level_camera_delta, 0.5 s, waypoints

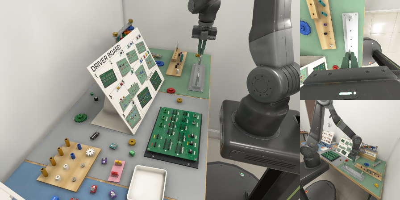R 259 421 933, 0 100 1, 98 0 -22, 5. Camera 1372, 0 62 79, 100 -1 0

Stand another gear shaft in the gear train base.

R504559488499504500495
